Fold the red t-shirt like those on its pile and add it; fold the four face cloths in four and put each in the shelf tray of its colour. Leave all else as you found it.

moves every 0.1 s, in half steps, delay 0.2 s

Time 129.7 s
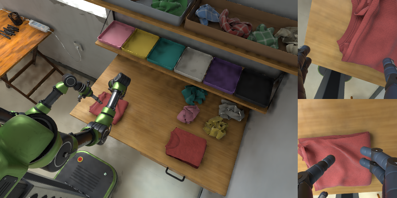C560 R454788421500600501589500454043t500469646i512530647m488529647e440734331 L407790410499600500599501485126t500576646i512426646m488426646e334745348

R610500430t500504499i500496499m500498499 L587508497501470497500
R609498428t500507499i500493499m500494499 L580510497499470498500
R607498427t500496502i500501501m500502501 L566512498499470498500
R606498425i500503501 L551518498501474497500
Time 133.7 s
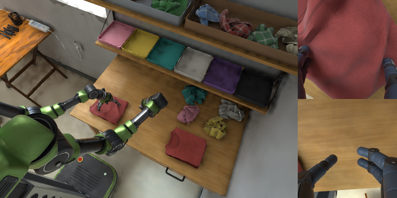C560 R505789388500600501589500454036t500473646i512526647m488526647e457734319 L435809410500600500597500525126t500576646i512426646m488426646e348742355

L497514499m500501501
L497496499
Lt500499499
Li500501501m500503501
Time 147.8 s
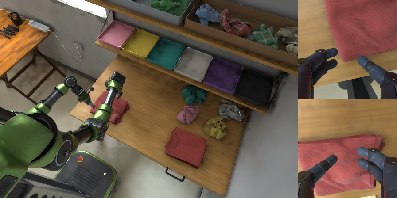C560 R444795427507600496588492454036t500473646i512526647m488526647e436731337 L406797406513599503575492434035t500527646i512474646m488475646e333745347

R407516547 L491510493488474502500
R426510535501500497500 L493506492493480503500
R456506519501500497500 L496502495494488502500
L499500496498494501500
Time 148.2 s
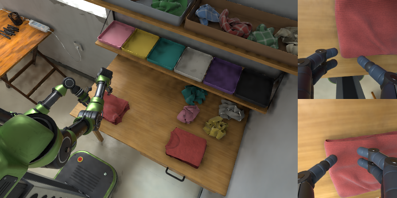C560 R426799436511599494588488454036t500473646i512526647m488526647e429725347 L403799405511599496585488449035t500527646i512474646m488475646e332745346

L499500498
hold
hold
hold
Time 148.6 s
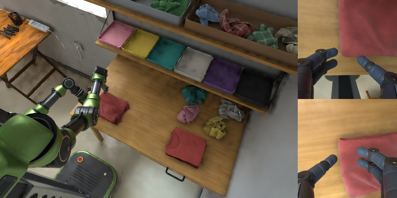C560 R421800439512599494588487454036t500473646i512526647m488526647e427723350 L403799405511599494588488455035t500527646i512474646m488475646e331745345

hold
hold
R502498495 L501498497
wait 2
L501498497
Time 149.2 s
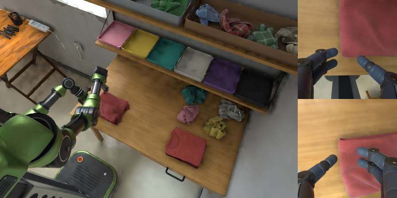C560 R421800439512599494588487454036t500473646i512526647m488526647e427723350 L403799405511599494588488455035t500527646i512474646m488475646e331745345

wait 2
R501500497 L501502497
R501504497 L501504497
R502506499 L504508499
R502508499 L504508499
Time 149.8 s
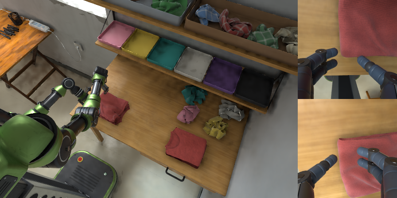C560 R421800439512599494588487454036t500473646i512526647m488526647e427723349 L403799405511599494588488455035t500527646i512474646m488475646e331745345

R500508500 L504510499
R499508498501500502500 L504510499
R499508498 L504510499
R499508498 L504508500
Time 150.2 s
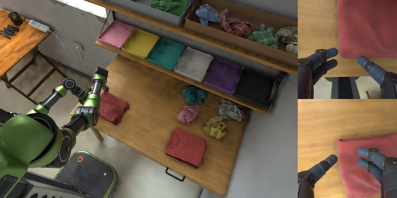C560 R421802439512599494588487454036t500473646i512526647m488526647e427723350 L404801405511599494588488455035t500527646i512474646m488475646e331745346

R501508497 L504510500
R501508497 L504510499
R502508499 L502510499
R500506500 L502508499
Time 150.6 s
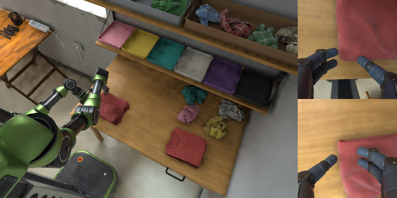C560 R421803439511599494588488454036t500473646i512526647m488526647e427722351 L404803405511599494588488455035t500527646i512474646m488475646e332745346

R499508498 L502508499
R499508498 L504510499
R501510497 L504510499501502502500
R501510497 L502510499
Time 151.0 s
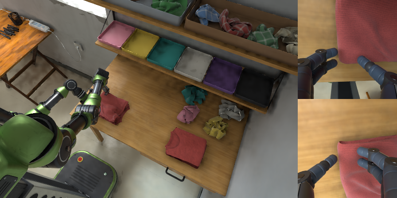C560 R421805439511599494588488454036t500473646i512526647m488526647e427721351 L405805405511599494588488455035t500527646i512474646m488475646e332745347

R501510497 L502510499
R501508497 L499510498
R499508498 L499510498
R499508498 L499510498
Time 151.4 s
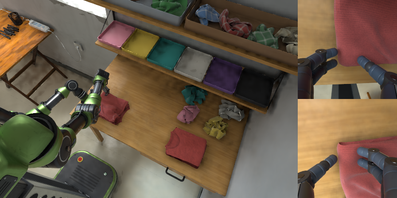C560 R421807439511599494588488454036t500473646i512526647m488526647e428721352 L405807405510599494588488454035t500527646i512474646m488475646e333745347

R499508498 L499510498
R499510496 L499512498
R499510498 L499512498
R499510496 L499510498
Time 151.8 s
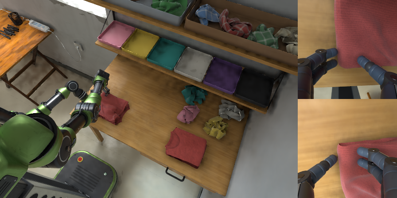C560 R421809439511599494588488454036t500473646i512526647m488526647e428719354 L405809405510599494588488454035t500527646i512474646m488475646e333745347

R501508497 L501510497
R501510497 L501510497
R501510497 L501512497
R499512496 L499512498
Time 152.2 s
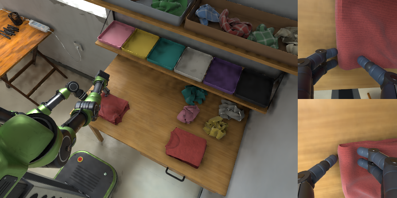C560 R421811439511599494588488454036t500473646i512526647m488526647e428718355 L405811405510599494588488454035t500527646i512474646m488475646e333745348

R500496496 L499496498
R500496496 L500496500
Lt500501500
hold
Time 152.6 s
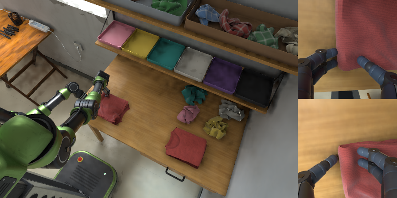C560 R421811440511599495588488454036t500473646i512526646m488526646e428717356 L405811405511599495588488454035t500527645i512475646m488475646e333745348

hold
hold
R500500496
Rm500501501 L499502498
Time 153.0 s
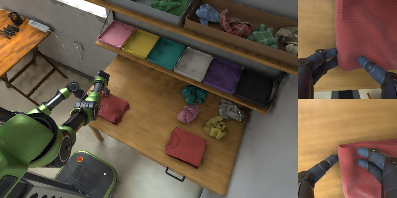C560 R421811440511599494588488454036t500473646i512526646m488526646e428718355 L405811406510599494588488454036t500527645i512474646m488475646e333745348

R501502497
L499502498t500501501
Rm500501500 L501502497
hold
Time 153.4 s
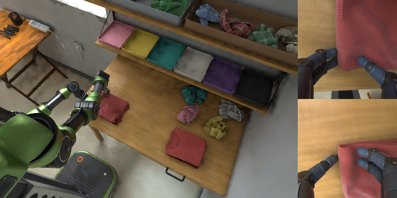C560 R421811439511599494588488454036t500473646i512526646m488526647e428718355 L405811405510599494588488454036t500527645i512474646m488475646e333745348

Ri500501501 L501502497
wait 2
Rt500506500i500495500m500495500 Lt500495500i500504500m500504500
R500502496
Rt500506500i500494500m500495500 Lt500494500
Rt500506500i500494500m500495500 L499504498t500494499i500504500m500504500
